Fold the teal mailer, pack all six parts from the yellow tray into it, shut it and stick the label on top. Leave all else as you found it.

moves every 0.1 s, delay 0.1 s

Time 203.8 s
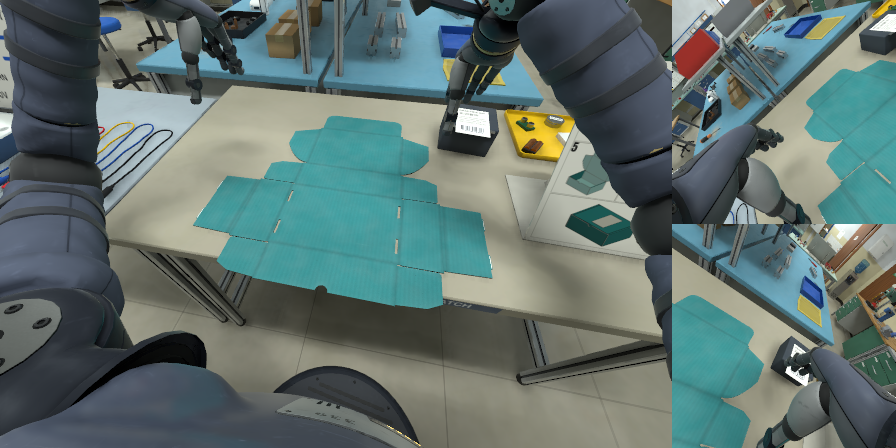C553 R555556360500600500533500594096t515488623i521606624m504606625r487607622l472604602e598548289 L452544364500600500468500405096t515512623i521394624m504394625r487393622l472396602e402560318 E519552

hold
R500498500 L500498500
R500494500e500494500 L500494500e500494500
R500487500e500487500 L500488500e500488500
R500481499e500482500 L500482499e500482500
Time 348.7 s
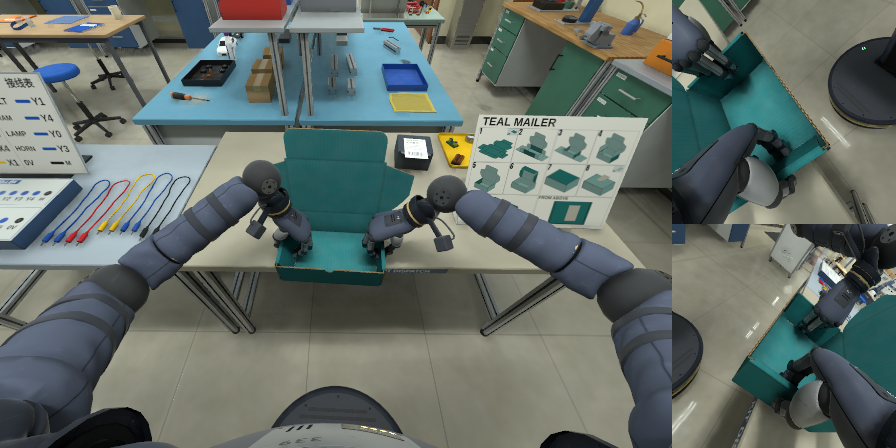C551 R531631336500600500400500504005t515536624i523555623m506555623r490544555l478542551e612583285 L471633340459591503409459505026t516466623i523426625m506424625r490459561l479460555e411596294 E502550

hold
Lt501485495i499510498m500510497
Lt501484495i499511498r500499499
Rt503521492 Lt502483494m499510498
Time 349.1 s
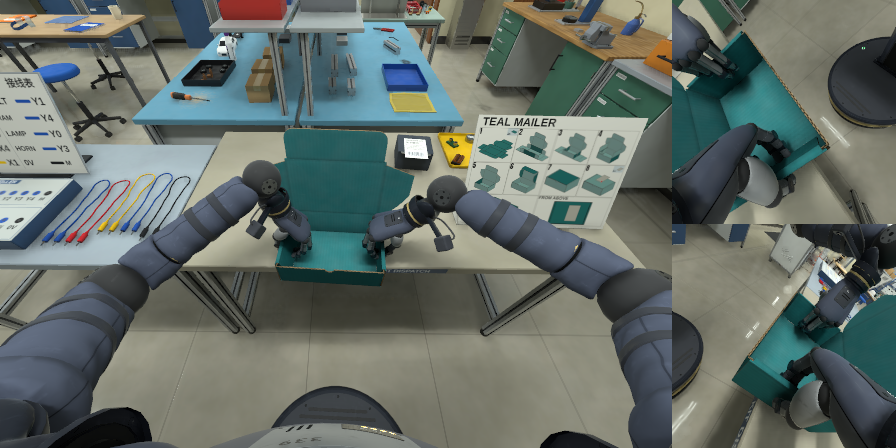C551 R531631336500600500400500504005t515536624i522555623m506555623r490544555l478542551e612583285 L470633340459591503409459505021t515464622i523428625m507427624r490459560l478459554e411596294 E502550

Lt502482494i499511498m499510498l501500499
Lt502481493i500511498m499510498r500500499
Lt502480492i500511497m500510497
Lt503478491i499511497m500510497r500500499l500500499
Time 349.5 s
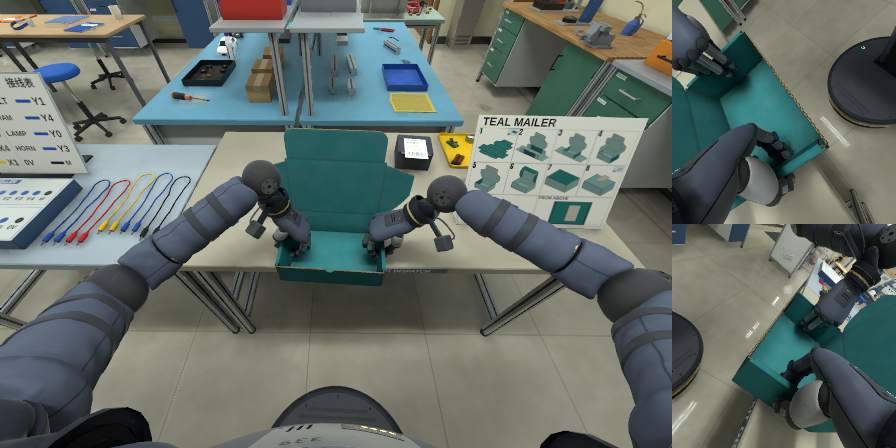C551 R531631336500600500400500504004t515536624i522555623m506555623r490544555l478542551e613583285 L470633340459591503409459505015t516462622i524433624m506432623r490458559l479459553e411596294 E502550

Lt503477490i499511497m500509497
Lt503476490m500509497r500500499
Lt503475489i499509498r500500499
Rt503520493 Lt503474488
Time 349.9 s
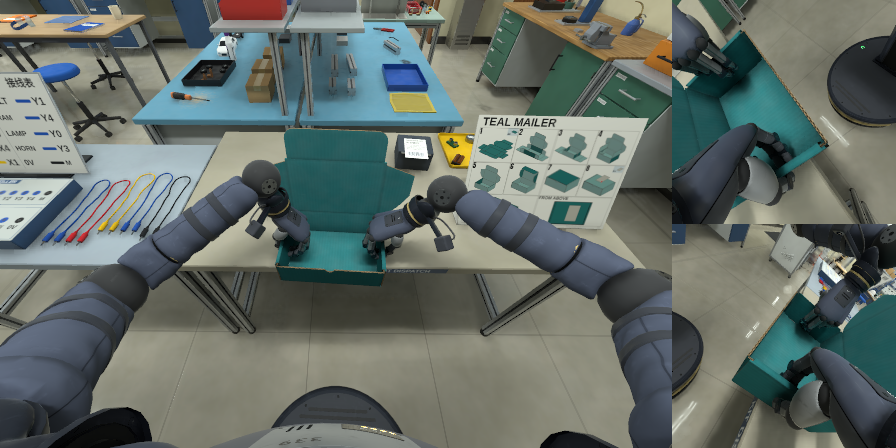C551 R531631336500600500400500504004t515536624i522555623m506555623r490544555l478542551e613583285 L470633341458591503409458505008t516461622i523437623m506437622r490457558l478459553e411595294 E502550

Lt503473487i499507498r500500499
Li499508498m499506498l500499499
Lt503473486i499507497m499506497
Lt504472485i499508497m500507497
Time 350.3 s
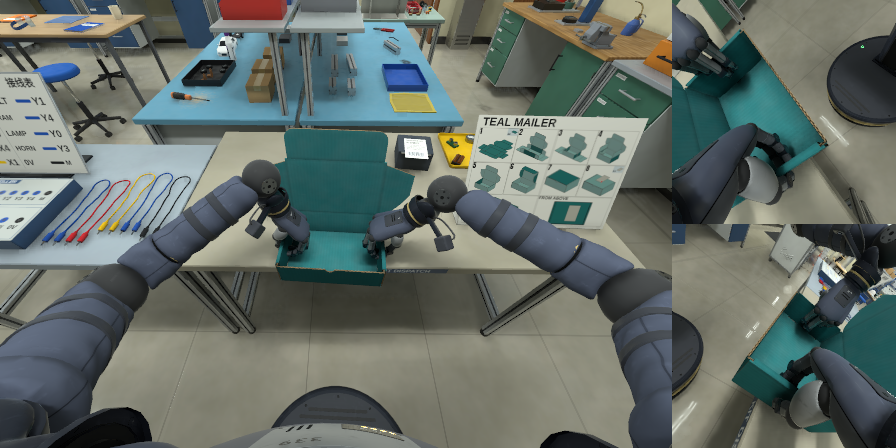C551 R531631336500600500400500505005t515536624i522555623m506555623r490544555l478542551e613583285 L470632341459591503409458505007t516460622i523438623m506437622r490457557l478458552e411595294 E502550

Rt503519493i499491496m500496498 Lt504471485r500500499
Rt503518493 Lt504470484i499509497m500508497
Lm499509496l500500499
Lt504469483r500500499
Rt503520492
Rt503521492i498490496m499495498
Rt503522492 Lm500510496
hold
L501500501500500500500
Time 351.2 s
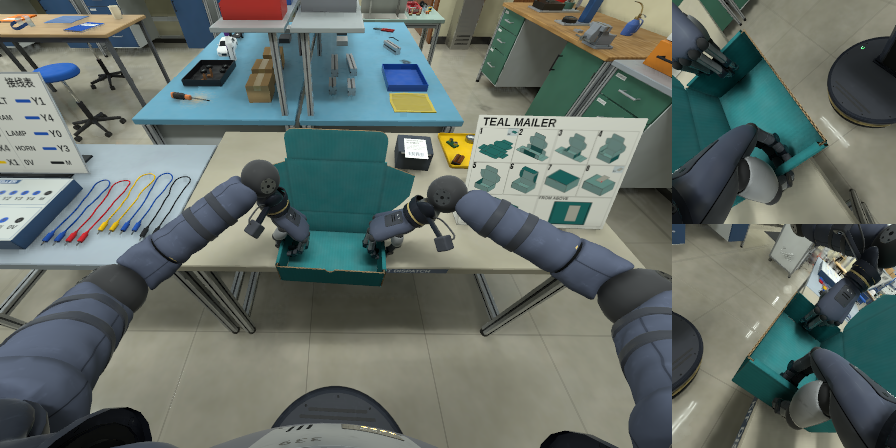C551 R531631336500600500400500505004t515536624i522555623m506555623r490544555l478542551e613583285 L470632341459591503409459505007t516459622i523438623m506437622r490457556l478458551e411595294 E502550

hold
Lt503471484m499511495
hold
L500500501500500500500
hold
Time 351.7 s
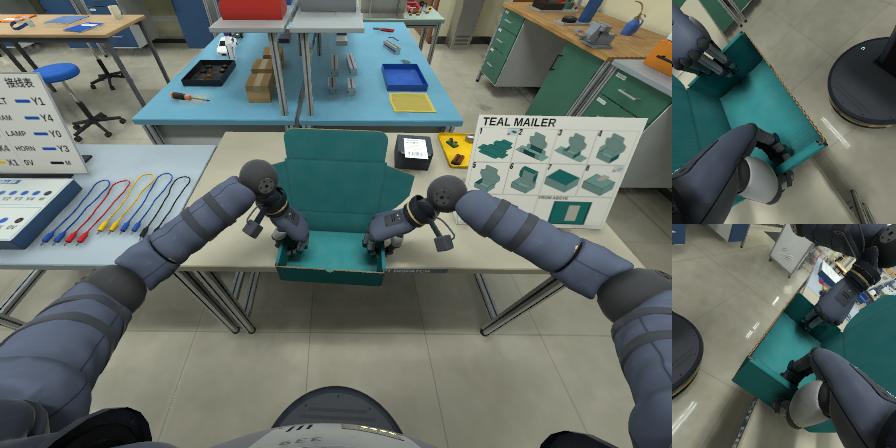C551 R531631336500600500400500504004t515536624i522555623m506555623r490544555l478542551e613583285 L469632341460592503408460505006t515459622i523438623m505437622r490456556l478458551e410595293 E502550

hold
L501501501
Lt504473486i499509497
Rt502520493 Lt503475487i499508497m500510495
L501500501t503476488i499507498
Rt502518493i499491496m500496498 L502496501500500499500t502477489i499506498m500509495
L503490501500500496500t502478490m500509496
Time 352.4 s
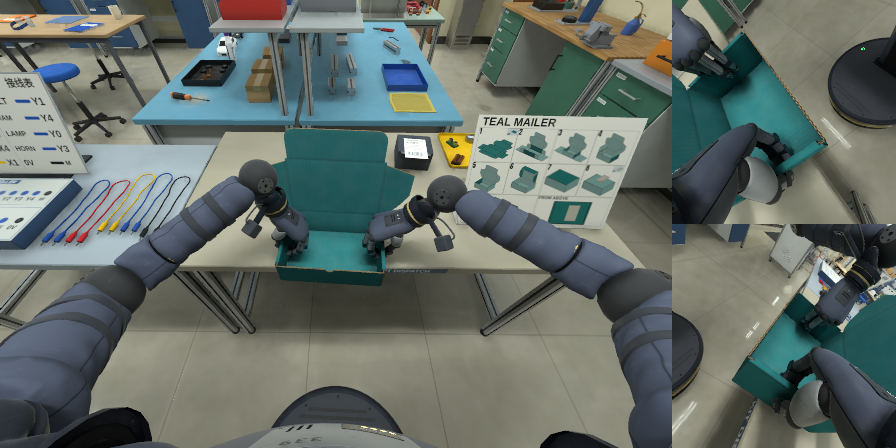C551 R531631336500600500400500504005t515536624i522555623m506555623r490543555l478542551e613583285 L469632341461592503408461505006t515459622i523437624m506437622r490456556l478458551e410595293 E502550

Rt502517494m500497499 L502489501499499491500m500508496
Rt502519493m500496499 L500491501499499487500t502475489i500508498m500509496
Rt503522492i499490496m500495498 L498494501499500484500t502475489i500505499m500507498
L496497500498500483500t502478491i500502500m500504499
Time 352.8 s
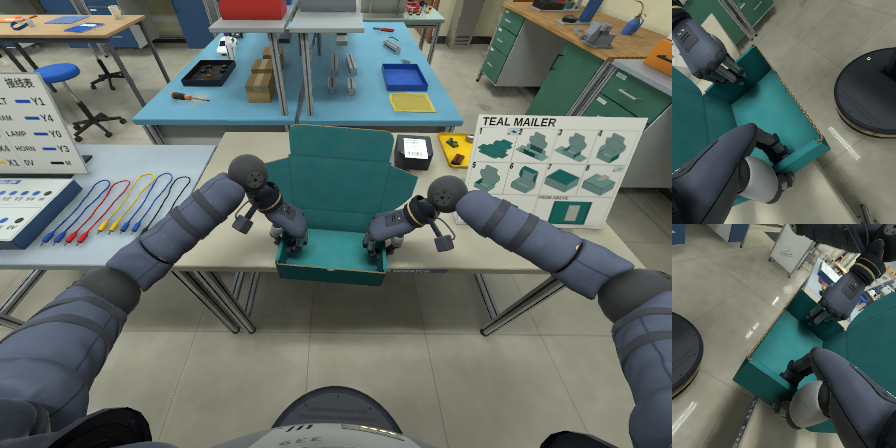C551 R531631336500600500400500505004t515536624i523555623m506555623r490543555l478542551e612583285 L470628340477597502403477506004t515461624i523441623m506441620r490456556l478458551e406596290 E502550

Rt503521492 L495499501498499482500t501482493i500499501m500501500
Rt502520492i498491496m499496498 L496500501498499482500t500489496i500497501m500499500
L498504501498499487500t500494498i500496501m500499501
Rt502519493m500497499 L500507501t500497499i500496501m500497501
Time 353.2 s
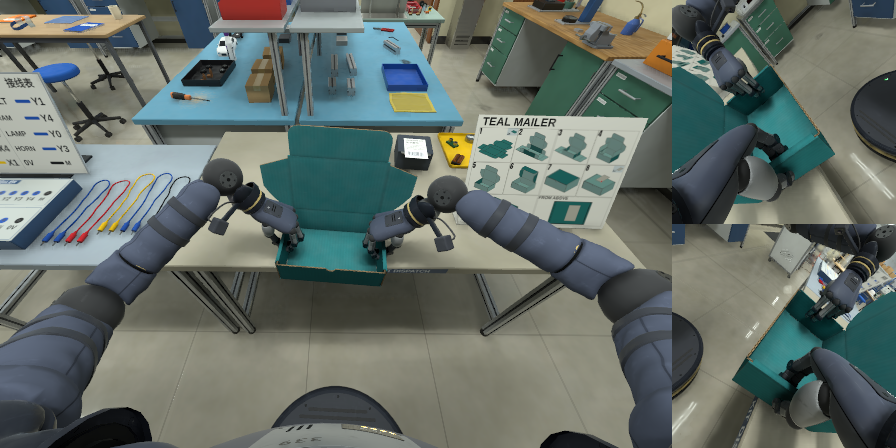C551 R531631336500600500400500505004t515536624i523555623m506555623r490543555l478542551e613583285 L469628340498600501400498506007t515460624i523438624m506438622r490456556l478458551e402599283 E502550

Rt503520492m500496498 L501510500t500498499i500499500m500496501
Rt503522492 L501510500t501498499i500499500m500495502r500501501l501500501
L501511500t500507501i500504501m500502503r500504510l501502508
Rt503521492 L501514500t500508501m500504502r500504512
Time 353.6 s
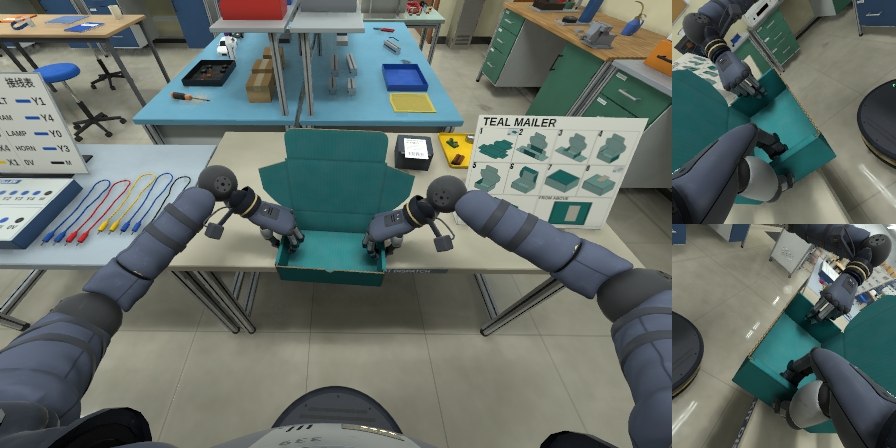C551 R531631337501600500400501504005t515536624i523555623m506555623r490544556l478542551e612583286 L470630341501600501400501506013t515462624i523435625m506434624r490457556l478459551e402600283 E502550

R500501501500500500500 L499500501499500501500t500507500r500502512
Lt500502500r500500511l500501502
L500502501t500499500r500499507
Lr499499504l500500501
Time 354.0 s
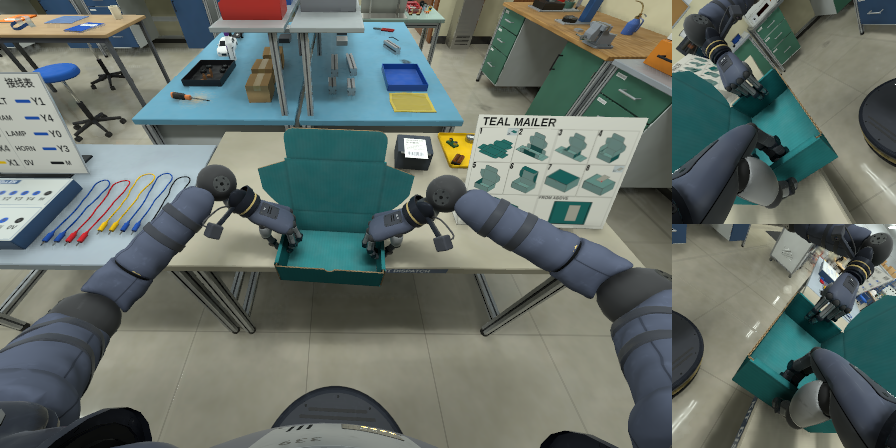C551 R531631336501600500400501504005t516536624i523555623m506556623r490543556l478542551e612583285 L470629341501600501400501506015t515469624i523439626m506438625r490461567l478461559e402600282 E502550

hold
L500508499
Rt502519493i498490496 L499517497498501501500r500499502
L498518496497501502500
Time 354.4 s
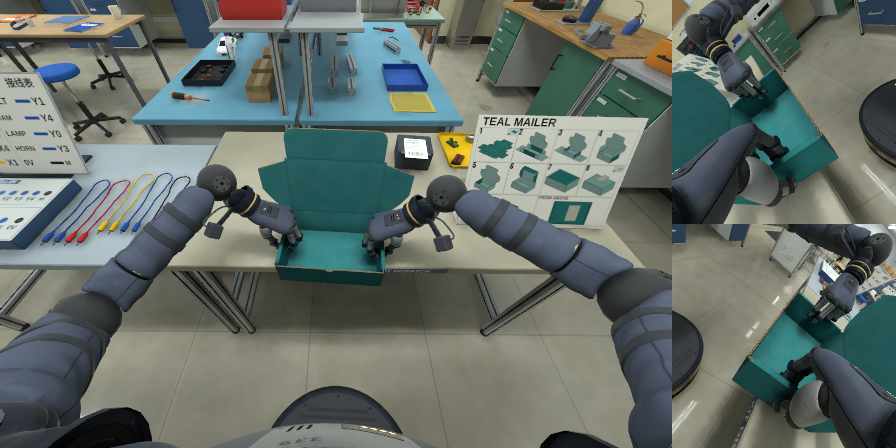C551 R531631336501600500400501504005t515536624i523556623m506556623r490543556l478542551e612583285 L470630341502600502400502506014t515468625i523439626m506438625r490461566l478461560e402600282 E502550

L498515496r500499504
L498513496496500502500r500499505
Lr500499506
hold
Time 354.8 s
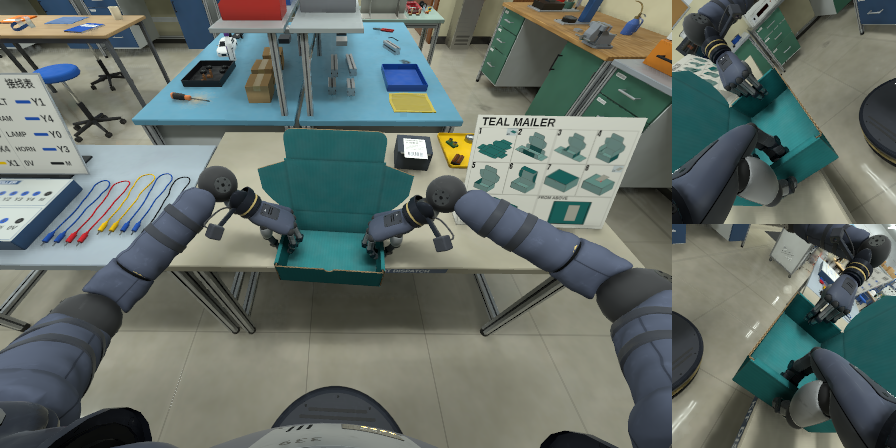C551 R530631336501600501400501504005t515537624i522556624m506556623r490543556l478542551e612583285 L470630341501600501400501506014t515468625i523439626m506438625r490460564l478461560e402600283 E502550

Rt502518494m500495498
Lr500499507
R500500501t503526489i498486494m500491496 L498510496t500498499i500502499r500500504
R501497501t503526488i498485493 L498505496t501488497i500507498m500505498r500500501l501500499
R500495501t503527488i499484493m499490495 L498503496t503475490i498513495m500512495r500500499l501500497
Rt503525489 L498503497t505465482i497518492m499517491r500500497
Lt505464480i497518492m499514492r500500497l501500497
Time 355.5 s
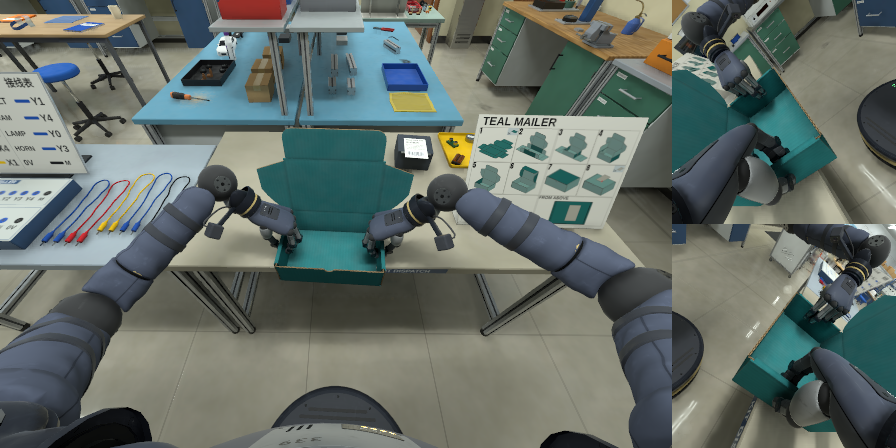C551 R531630336501600500400501504004t515537624i524556624m506556623r490543556l478542551e612582285 L470630340500600500400500506004t515463623i523444624m506443623r490459563l479461558e402600282 E502550

Rt502523490i495487494m499492496 Lm499514493r500500497l501500498
Rt501520492i495488495m499493497 Lt505466482l501499498
Rt501518493i496488495m500494497 Lt504469484i495516493m499512494r500499497l500500498
Ri498488495 Lt503473487i495514494m499510495l500500498
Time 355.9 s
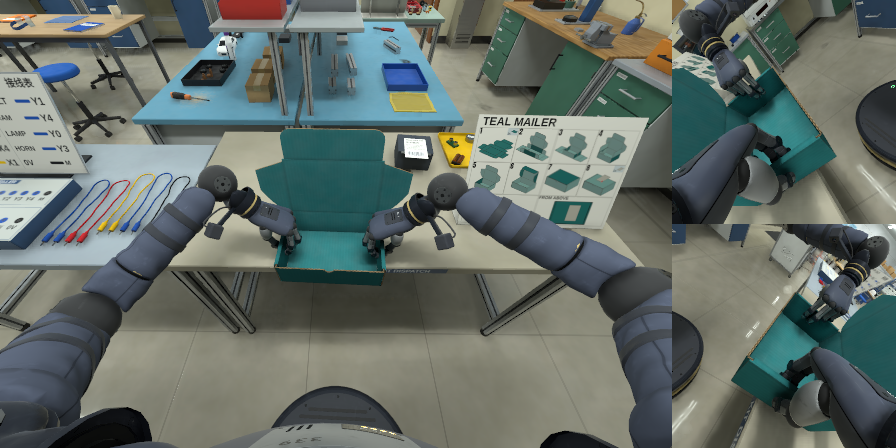C551 R531630336501600500400501504004t515537624i523556624m506556624r490543556l478542551e612583285 L470630340500600499400501506003t516462623i526444625m506443623r490459560l479460555e402600282 E502550

R500500500m500494497 Lt502478491i496511496m499507497r500499497l500500498 B503500505
Rt501517494i499489495 Lt502481492i497511496l500499498 B513500518
Lt502482493i498511496m500506497r500499498 B526501536
L497503503t502483493i498510496l500499499 B537502551
